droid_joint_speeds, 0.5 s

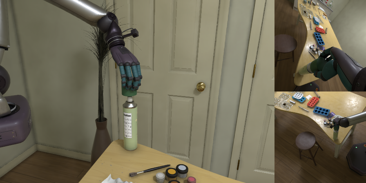R joints -31 17 -37 105 -31 55 93, 488 -112 254, 0 0 -100, 18 -98 0, 46, tips 16 15 124, 21 76 125, 4 77 125, -12 69 122, -28 72 109. Torso joints 780. Camera 185 -771 465, 43 85 -31, 89 -45 -1

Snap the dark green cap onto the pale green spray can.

[0.03, 0.07, 0.00, 0.04, 0.01, -0.11, 0.03, 0.67, 0.000, 0.000, 0.000, 0.000, 0.000, 0.000, 0.000, 0.000, 0.000, 0.000, 0.000, 0.000, 0.000, 0.000, 0.000, 0.000]
